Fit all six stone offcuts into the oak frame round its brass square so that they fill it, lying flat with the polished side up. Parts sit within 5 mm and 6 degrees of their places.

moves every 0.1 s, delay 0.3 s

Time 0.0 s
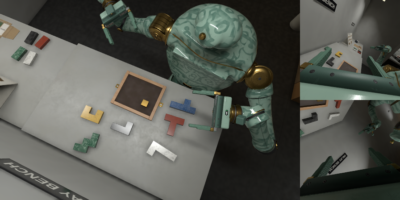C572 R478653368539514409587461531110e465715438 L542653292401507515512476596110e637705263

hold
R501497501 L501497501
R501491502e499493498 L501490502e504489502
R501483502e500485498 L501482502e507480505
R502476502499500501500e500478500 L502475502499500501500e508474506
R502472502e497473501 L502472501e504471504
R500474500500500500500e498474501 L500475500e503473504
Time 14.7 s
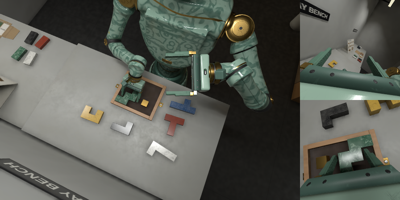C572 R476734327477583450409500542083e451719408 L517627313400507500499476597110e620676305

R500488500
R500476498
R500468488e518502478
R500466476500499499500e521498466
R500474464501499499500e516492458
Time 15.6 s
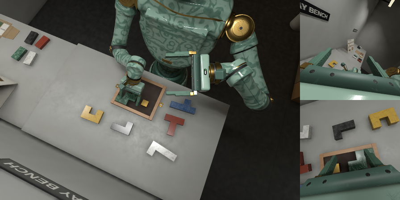C572 R477719313479584450408500540083e460716391 L517627313400507500499476597110e620676305

R501513462
R500518476499499499500
R500519489499499499500
R499513497
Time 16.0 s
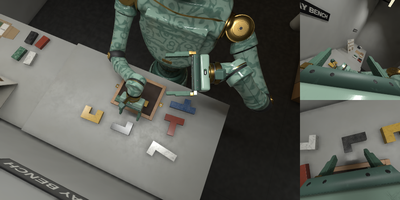C572 R478722294480585452408499538083e459709378 L517627313400507500499476597110e620676305

hold
hold
hold
R499512496500500500472
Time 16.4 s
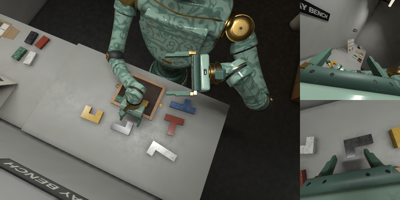C572 R477727291481585451407500537083e458708378 L517627313400507500499476597110e620676305

R498523493500501500500
R497524493
R498518495
R499510497
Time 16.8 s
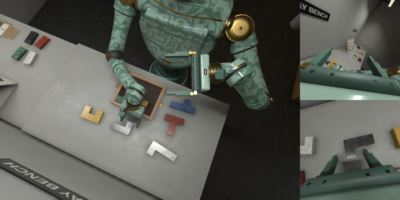C572 R477732290480585451407500538055e458708378 L517627313400507500499476597110e620676305

hold
hold
hold
R500499501500500500460
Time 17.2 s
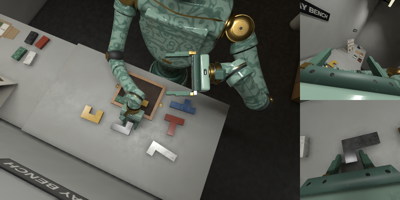C572 R476737288480585451408500538055e457708378 L517627313400507500499476597110e620676305

R500499501500500500460
R500500500500500500465
Re497498499
R500493500
R500481501
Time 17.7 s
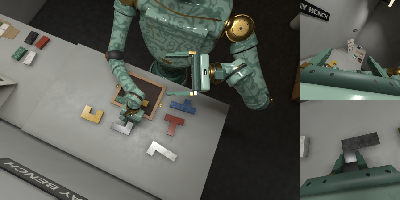C572 R476737288480585451408500538035e457708378 L517627313400507500499476597110e620676305

R501474502499496500500
R501476504500489500500
R500482505500484500500
R499486506500481500500
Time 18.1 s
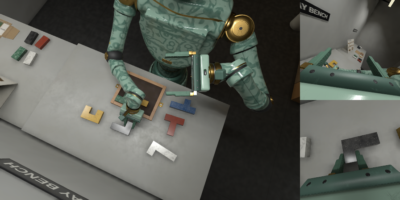C572 R476732288481585451407501538035e457707377 L517627313400507500499476597110e620676305

R500488508500481500500
R501489510500481500500
R501491511500481500500
R500492512500480501500
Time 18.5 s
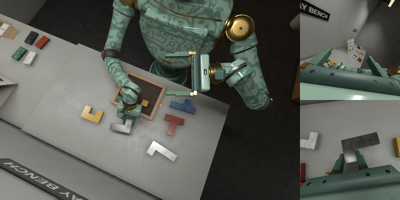C572 R476725290493585448401501515035e449705380 L517627313400507501499476597110e620676305

R500493513500480500500
R501494514500481500500
R501495514500481500500
R501496514500481500500
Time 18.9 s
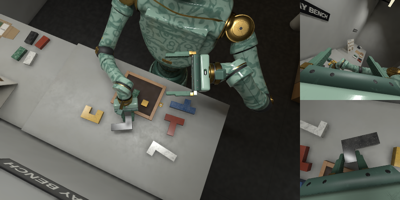C572 R477722295508585448401500486035e442703384 L517627313400507501499476597110e620676305

R500496513500481500500
R501497514500481500500
R501497514500481500500
R501498514500481500500
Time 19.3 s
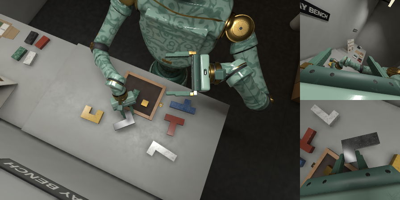C572 R477720301522585453409501459035e436701388 L517627313400507501499476597110e620676305

R500498514500481500500
R500498514500481500500
R501498514500481500500
R501498514500481500500
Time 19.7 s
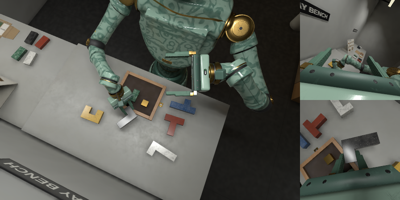C572 R478720306534585461424500435035e432699390 L517627313400507501499476597110e620676305

R501499514500481500500
R500499514500481499500
R500499514500481499500
R500499514499481500500
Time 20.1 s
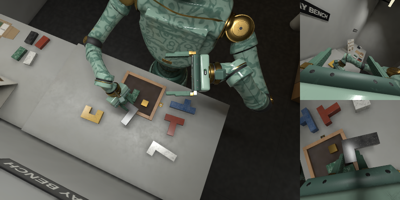C572 R478719312544586472445500416035e430697391 L517627313400507500499476597110e620676305

R501499514499481500500
R502499514500480500500e500498497
R501499514500480500500
R501499514500481500500
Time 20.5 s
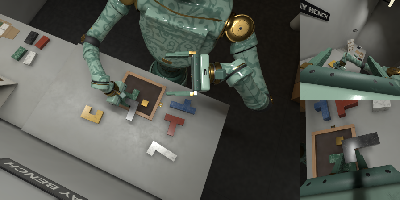C572 R478719318550585485471500404035e428695391 L517627313400507500499476597110e620676305

R501498514500481500500
R501498514500481499500
R500499514500481499500
R500499514500481500500
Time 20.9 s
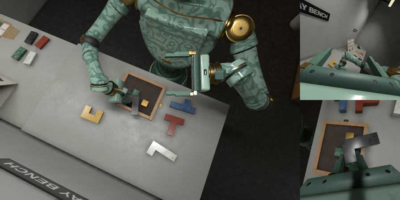C572 R478719324552585500499500400035e427693389 L517627313400507500499476597110e620676305

R501499514500481500500
R501500514500481500500
R501500514500481500500
R501500514500481500500
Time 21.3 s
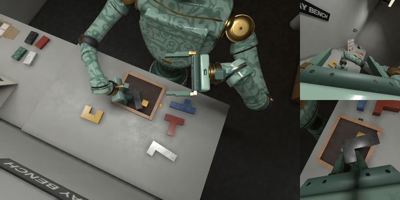C572 R479719330550585514528500404035e427691387 L517627313400507500499476597110e620676305

R501500514500481499500e502498494
R501500514500481499500e502497494
R501501513500481499500e498491493
R501501513500480500500e497487493
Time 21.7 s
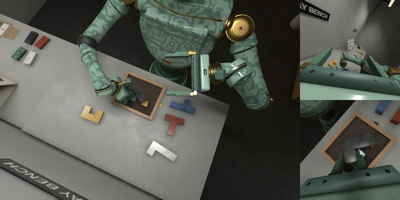C572 R479720336544586527553500415035e427689385 L517627313400507500499476597110e620676305

R501502514501481500500e497487493
R501503513500481500500e498489493
R500504512500482499500e498490493
R500504510500483499500e498490493
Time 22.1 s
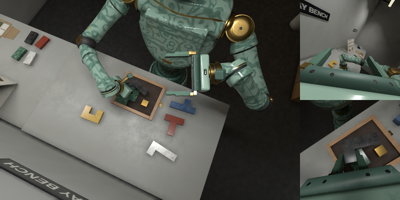C572 R479721341534586539575500434035e426685382 L517627313400507500499476597110e621676305

R500507509501488499500e499493495
R501512507501494500500e500501500
R500512505500498500500e501505503
hold
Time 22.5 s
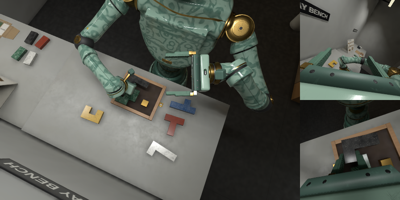C572 R480723346523586546590500455035e425681380 L517627313400507500499476597110e620676305

hold
hold
R502501501500500499500
R503503502500500498500
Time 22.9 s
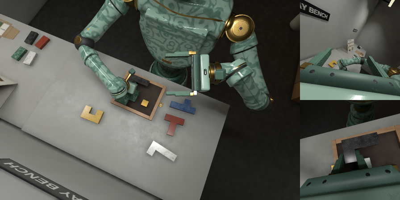C572 R480727347522586547591500458035e426682380 L517627313400507500499476597110e620676305

R502505502
R500506501
R500506501
R501506501
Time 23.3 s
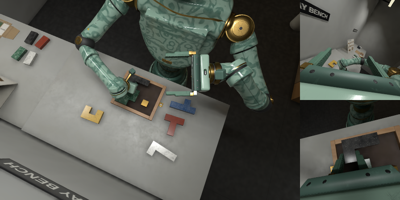C572 R480729348523585547591498458035e426684381 L517627313400507500499476597110e620676305

R501506500
R501506500
R502506501
R504506501
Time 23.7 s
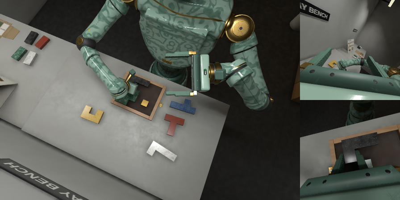C572 R480732348523585547591498458035e427686382 L517627313400507500499476597110e620676305

R504503501500500499500
R502501500
hold
hold
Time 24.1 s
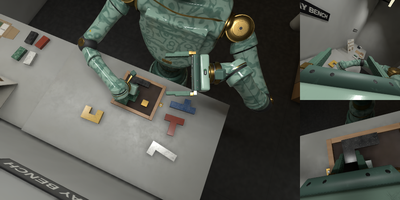C572 R481734348523585547591498458035e428688382 L517627314400507500499476597110e620676305

R501502501500500500521
hold
R501501501500500499500
hold
hold
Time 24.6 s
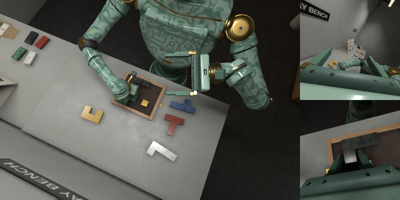C572 R481735348523585547591499458056e428688382 L517627313400507500499476597110e620676305

hold
R499487500
R499475500500502500500
R497475500500508500500
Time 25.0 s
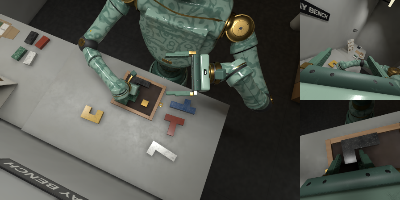C572 R482735348524585547591498458056e428688382 L517627313400507500499476597110e620676305

R496482500500515500500
R494486500500519500500
R493488500500519500500
R492489499500519500500
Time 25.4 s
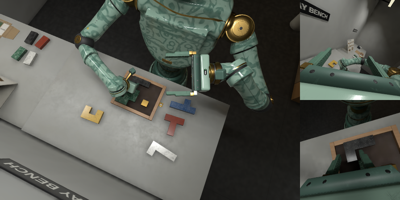C572 R480726348529585544586498448056e424683383 L517627313400507501499476597110e620676305

R491489499500519501500
R489490500500519501500
R488491500500519500500e490498521
R488492499501520500500
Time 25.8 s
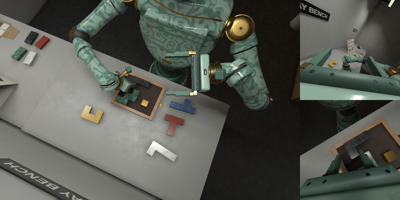C572 R477721348539586534568498427056e418680391 L517627313400507501499476597110e620676305

R488492499501520500500
R488493499500519500500
R487494500500519500500
R487494500500519500500
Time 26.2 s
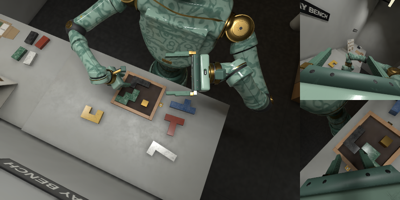C572 R472717347547585522544499410056e414678399 L517627313400507501499476597110e620676305

R486494499500519500500
R487494499500519500500
R486495499500519501500
R487496500500519501500
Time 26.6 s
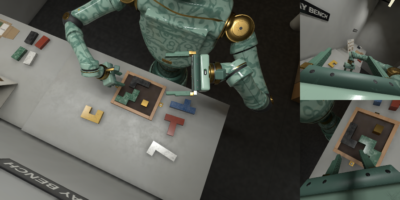C572 R466715347551585508518499402056e410676409 L517627313400507501499476597110e620676305

R486495499500519500500
R486496499500519500500
R486496499500519500500
R487496499500519500500
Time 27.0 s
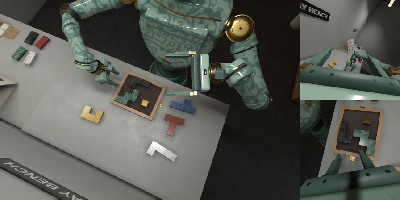C572 R460713346551586494490499401056e408672417 L517627313400507501499476597110e620676305

R486496499500520500500
R486496499500520500500
R486496500500519500500
R486496499500519501500
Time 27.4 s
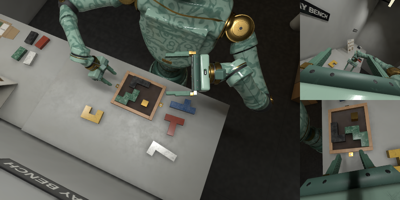C572 R454711345547586480462499407056e407668425 L517627313400507501499476597110e620676305

R486495499500519501500
R486495499501519500500
R486496499500519500500
R486496499500519500500
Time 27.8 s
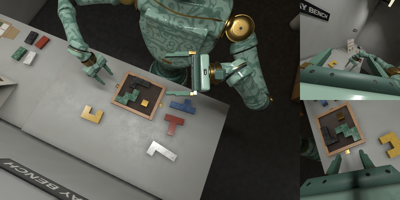C572 R448710345539586468438499422056e406663432 L517627313400507501499476597110e620676305

R487496499500519500500
R486496499500519500500
R486496499500519500500
R486496499500520501500
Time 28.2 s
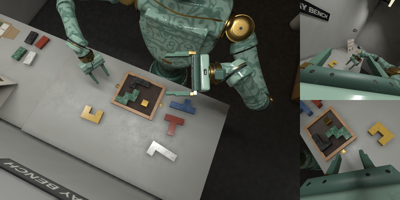C572 R442708344530586458419500442056e407659437 L517627313400507501499476597110e620676305

R486496499500520501500
R486495499500519500500
R486495499500519500500
R486496499500519500500
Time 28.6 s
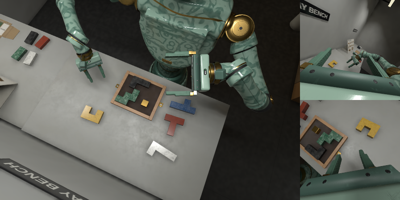C572 R436706344516586452405500467056e407657439 L517627313400507500499476597110e620676305

R486496499500519500500
R486495498500519500500
R486495498500519501500
R487496499500519501500
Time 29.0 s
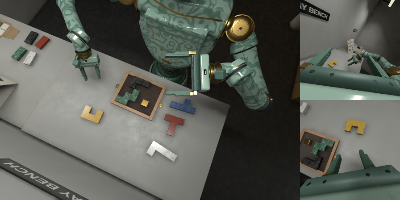C572 R430705343503586449400501495056e407656440 L517627313400507500499476597110e620676305

R487496499500518500500
R487496499500515500500
R488496499501511500500
R492498500501506500500
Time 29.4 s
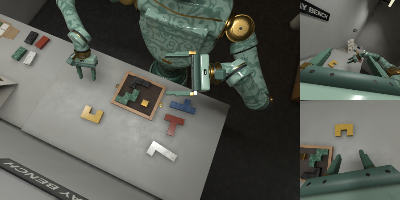C572 R425703343490586450402501522056e407657438 L517627313400507500499476597110e620676305

hold
hold
hold
L499500500501500500500
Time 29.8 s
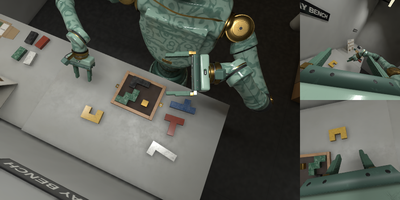C572 R421702342485587452405501532056e406658437 L517627313400507500499476597110e620676305

L496504496504500498500
L489511489510499495500
L481521482517497491500
L473532476523496486500
L468545473529494482500
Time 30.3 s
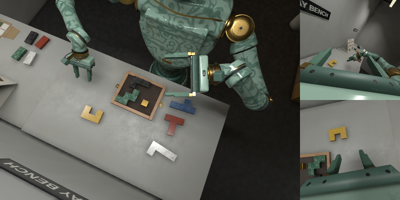C572 R421702342485587452405501532056e406658437 L515629311401510501497469595110e619676304

L464558472533491477500e472492491
L462571473535487471500e468488490
L466582475535483466500e464486490
L474591477533477463500e461485492
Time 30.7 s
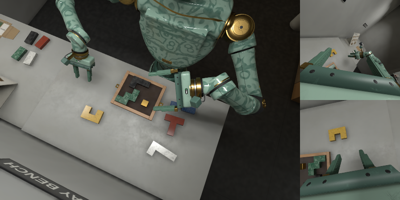C572 R421702342485587453405501532056e406658437 L501647300406534502479437575110e609675301

L485594477528472460500e459482493
L500590476522467458500e458479495
L515582472515462457500e459478498
L528567467507459459500e461476500
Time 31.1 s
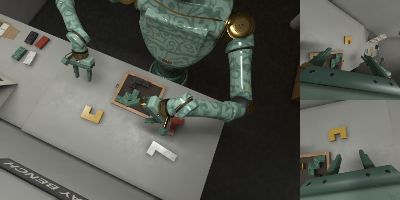C572 R421702342485587453405501532056e406658437 L490683290434575504428436527110e593669298

L537550462499457462500e463477503
L542532459493457467500e467477504
L543515458488460472500e471478505
L540501460484464477500e475481506
